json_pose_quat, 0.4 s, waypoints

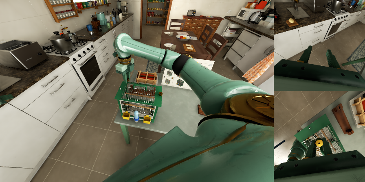R 512 -230 321, -1 -1 -100, 43 -90 0, 22. L 628 331 375, 82 0 -57, 1 -100 1, 50. Base. Head -33 47. Camera 103 -43 694, 57 -36 -74, -54 -84 0
{"right": {"position": [0.512, -0.230, 0.321], "rotation": [0.003, 0.975, 0.222, -0.005], "gripper": 0.022}, "left": {"position": [0.628, 0.331, 0.375], "rotation": [0.002, 0.885, 0.004, 0.465], "gripper": 0.050}, "base": [0.000, 0.000, 0.000], "head": [-0.568, 0.827]}

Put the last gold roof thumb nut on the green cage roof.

{"right": {"position": [0.513, -0.190, 0.286], "rotation": [0.002, 0.975, 0.222, -0.002], "gripper": 0.000}}
